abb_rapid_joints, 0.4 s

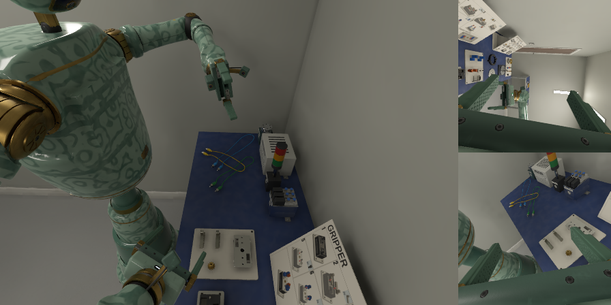R joints -27 61 18 111 -83 78 -85, 318 -322 337, 24 83 -50, 88 -40 -24, 110. L joints 101 40 -103 117 -4 -1 -3, 430 -44 575, 27 -95 -15, -16 -20 97, 110. Torso joints 588. Base. Camera 418 -552 835, 2 75 -66, 100 0 3
T_ROB_R: MoveAbsJ [-27.3,60.6,17.5,110.5,-82.7,78.3,-84.9], vmax, fine, tool0;
T_ROB_R: g_MoveTo 110.0;
T_ROB_L: MoveAbsJ [100.7,40.5,-102.7,117.3,-4.0,-1.5,-2.9], vmax, fine, tool0;
T_ROB_L: g_MoveTo 110.0;
Set_torso [588.3];
Set_base [0.0,0.0,0.0];

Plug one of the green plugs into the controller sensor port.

T_ROB_R: MoveAbsJ [-27.3,60.6,17.6,110.5,-82.7,78.3,-84.9], vmax, fine, tool0;
T_ROB_L: MoveAbsJ [117.9,42.5,-118.2,119.8,-27.8,13.1,-24.9], vmax, fine, tool0;
